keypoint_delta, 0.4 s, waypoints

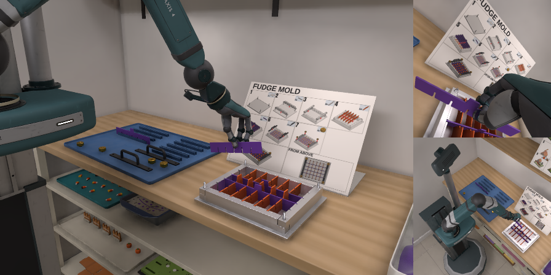R 87 316 868, 8 100 -6, 87 -4 50, 0, tips 15 41 123, 24 53 125, 6 55 124. Base. Camera 1309, 0 33 95, 100 0 0

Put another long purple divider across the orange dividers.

R447480473575481465567477474t502509497i498494498m500495498
